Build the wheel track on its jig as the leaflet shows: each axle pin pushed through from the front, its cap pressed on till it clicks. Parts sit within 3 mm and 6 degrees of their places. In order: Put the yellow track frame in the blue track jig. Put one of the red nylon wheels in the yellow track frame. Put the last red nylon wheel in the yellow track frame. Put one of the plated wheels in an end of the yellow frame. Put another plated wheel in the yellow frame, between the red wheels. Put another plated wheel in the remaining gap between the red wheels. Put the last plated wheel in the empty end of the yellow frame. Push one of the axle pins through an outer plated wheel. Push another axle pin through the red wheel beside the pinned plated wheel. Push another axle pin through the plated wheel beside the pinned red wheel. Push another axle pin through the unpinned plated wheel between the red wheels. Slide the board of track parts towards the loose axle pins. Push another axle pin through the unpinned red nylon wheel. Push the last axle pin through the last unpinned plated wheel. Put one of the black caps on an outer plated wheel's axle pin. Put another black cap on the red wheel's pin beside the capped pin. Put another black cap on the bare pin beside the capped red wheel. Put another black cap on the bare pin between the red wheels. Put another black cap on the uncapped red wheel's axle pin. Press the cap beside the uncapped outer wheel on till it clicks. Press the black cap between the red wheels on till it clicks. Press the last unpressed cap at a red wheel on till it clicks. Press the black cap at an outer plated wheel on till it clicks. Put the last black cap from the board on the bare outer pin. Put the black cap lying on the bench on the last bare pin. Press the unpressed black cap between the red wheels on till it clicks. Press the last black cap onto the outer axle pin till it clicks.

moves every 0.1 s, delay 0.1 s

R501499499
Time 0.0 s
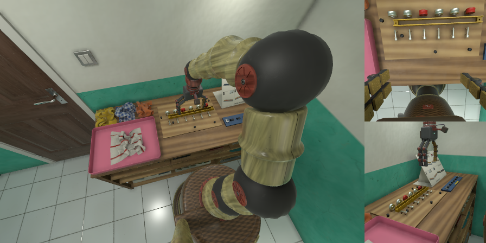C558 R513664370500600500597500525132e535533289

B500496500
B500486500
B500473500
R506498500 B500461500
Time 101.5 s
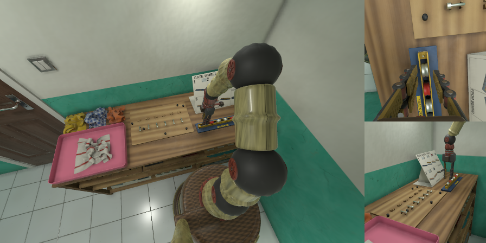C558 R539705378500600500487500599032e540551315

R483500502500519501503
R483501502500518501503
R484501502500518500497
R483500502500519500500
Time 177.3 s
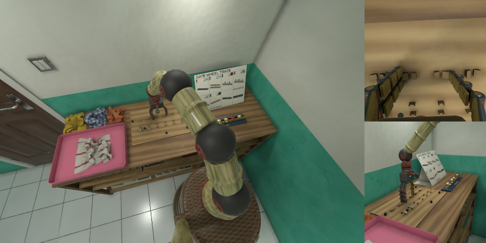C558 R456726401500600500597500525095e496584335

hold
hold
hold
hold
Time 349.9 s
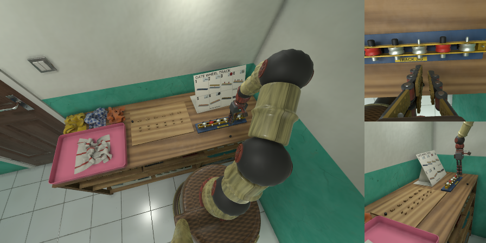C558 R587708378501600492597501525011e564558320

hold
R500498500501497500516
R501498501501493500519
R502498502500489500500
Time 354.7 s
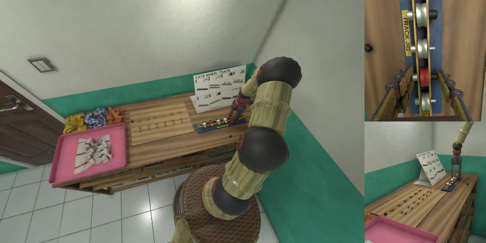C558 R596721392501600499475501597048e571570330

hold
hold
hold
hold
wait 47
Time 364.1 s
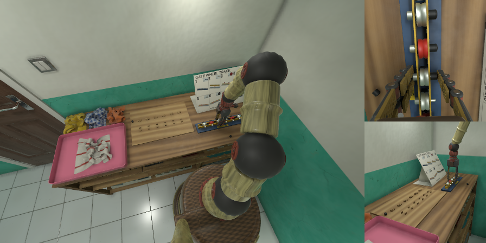C558 R569721385501600500475500597048e557564328

hold
R499499500500500500500
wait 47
R499498499
hold
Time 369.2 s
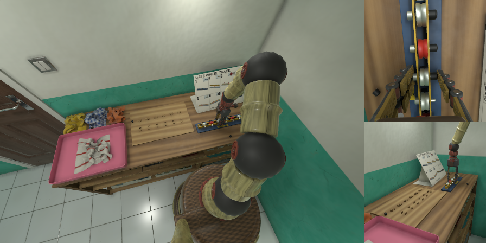C558 R569721385501600500475500597047e557564328

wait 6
R499498499500500500519
hold
hold
hold
hold
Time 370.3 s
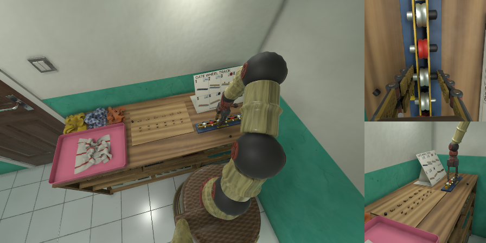C558 R569721385501600500475500597048e557564328

hold
hold
hold
hold
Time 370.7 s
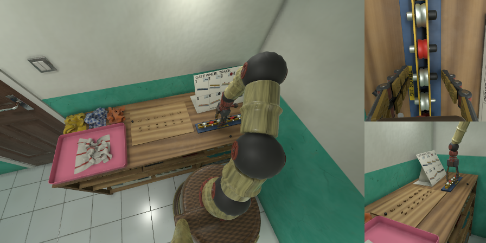C558 R569721385501600500475500597067e557564328

hold
R497499498
R493499497
R487499496
R483499495
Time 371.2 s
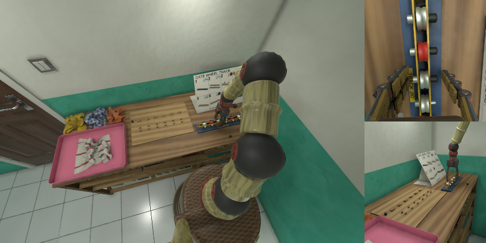C558 R566721384501600500475500597066e555564327

R481499494
R481498494
R484498495
R487498495500500500494
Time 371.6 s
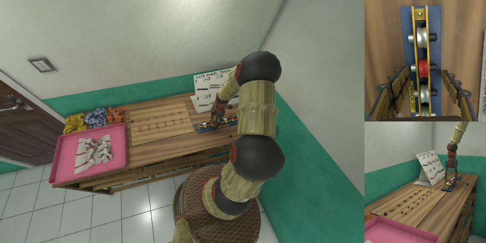C558 R559721383501600500475500597067e551563327

R490498496
R494499497
R497499498500500501504
hold
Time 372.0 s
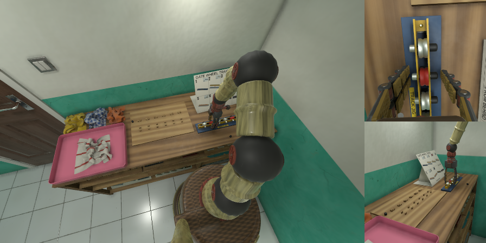C558 R556721382501600500475501597060e550563326

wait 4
R500498499500500500478
hold
hold
hold
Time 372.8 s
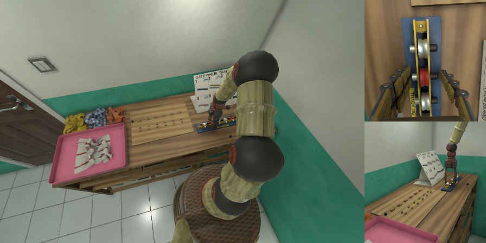C558 R556721382500600500475501597060e550563326

hold
hold
hold
hold
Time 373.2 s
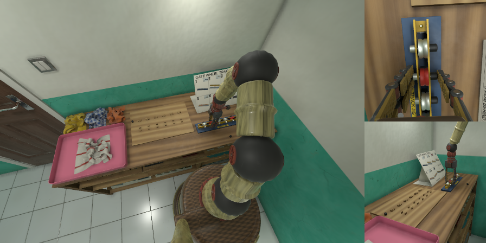C558 R556721382500600500475501597048e550563326

hold
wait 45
R500500500
hold
hold
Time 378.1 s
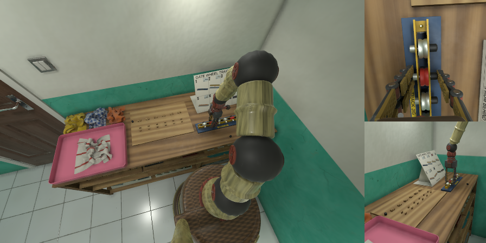C558 R556721382500600500475501597047e550563327

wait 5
R500499499
hold
hold
hold
R500498499
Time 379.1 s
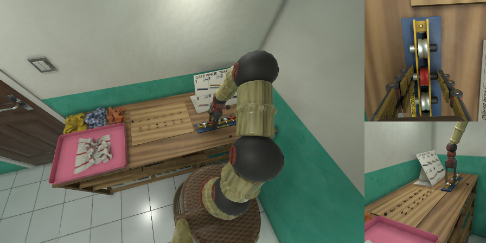C558 R556721382500600500475501597047e550563326

hold
hold
hold
R500498499500500500519
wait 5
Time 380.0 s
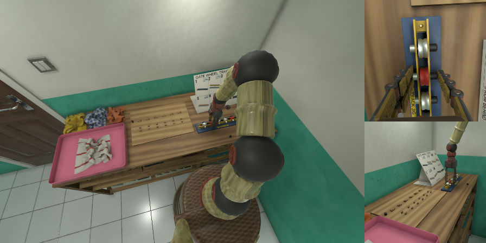C558 R556721382500600499475501597056e550563326

hold
hold
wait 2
R496500498
R492500498
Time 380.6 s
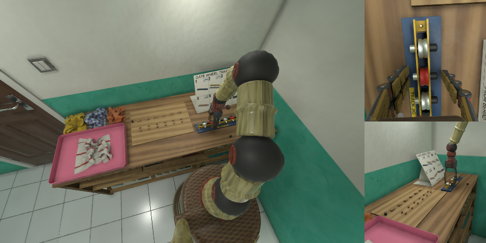C558 R556721382500600499475501597067e549563326

R487499497
R483498496
R481499494
R482499494
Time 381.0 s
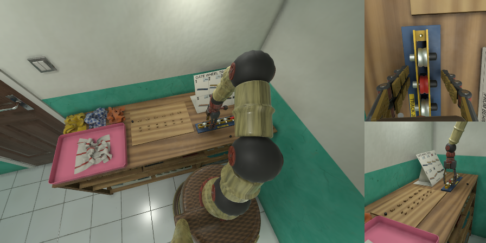C558 R549721381500600499475501597066e546562326

R485498494
R487498496500500500494
R491498497
R494498498
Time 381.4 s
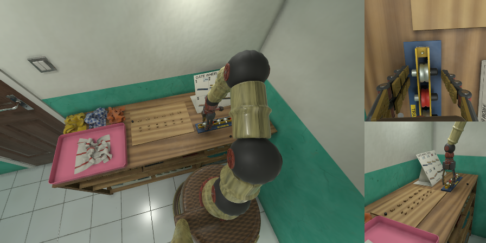C558 R543721379501600499475501597067e542562325

R497498498501500500504
hold
hold
hold
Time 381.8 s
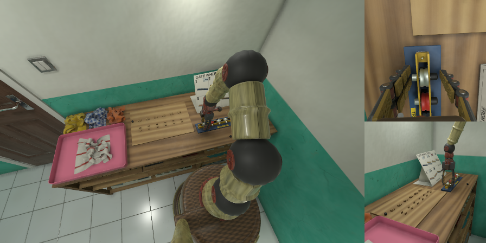C558 R542721378501600500475500597060e542561325

hold
hold
R500499499500500501479
hold
R501498499500500500500
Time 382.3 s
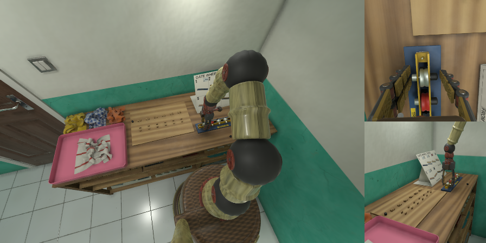C558 R542721378500600500475500597060e542561325

hold
hold
R500499499
hold
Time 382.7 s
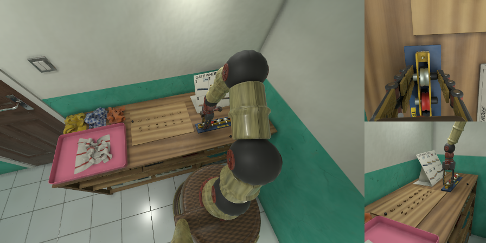C558 R542721379500600500475500597048e542561325

hold
hold
hold
hold
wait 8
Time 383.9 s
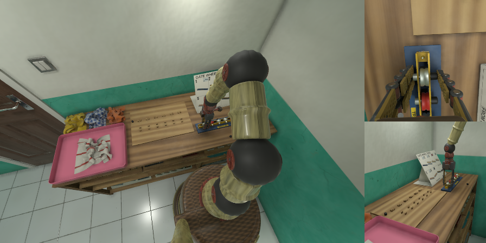C558 R542721379501600500475500597047e542561325

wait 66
R500499500500500500517
hold
hold
hold
hold
R500499499
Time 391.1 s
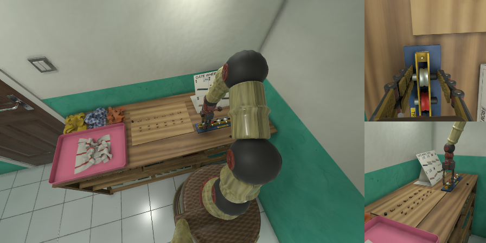C558 R542721379501600500475500597058e542562325

hold
hold
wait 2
R500494499
R500488499
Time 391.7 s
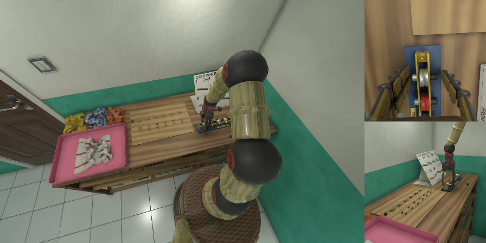C558 R542721379501600500475500597065e542561325

R499480499
R498475498500502500494
R492472498500506500500
R485473497499510500490
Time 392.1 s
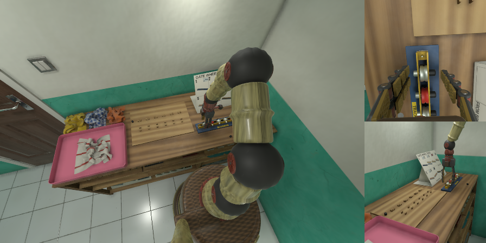C558 R541713378501600500478500597065e541555318

R479476498500514500500
R476481499500516500491
R475489499499517500500
R476494501500517501497
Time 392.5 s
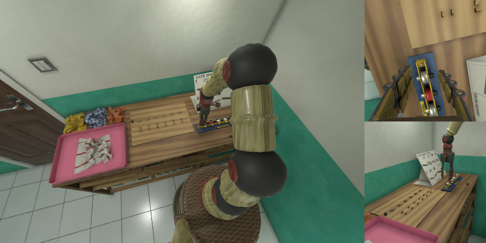C558 R532704378501600500499500600052e537551314

R476497501500517501500
R477497501500517501500
R477497501500517501500
R477497501500517500495
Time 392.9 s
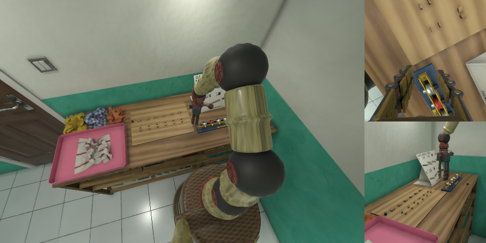C558 R521703379501600500525500597049e532551314

R476497500500517500500
R476497500500517501496
R477497500500517501500
R477497501500516501500
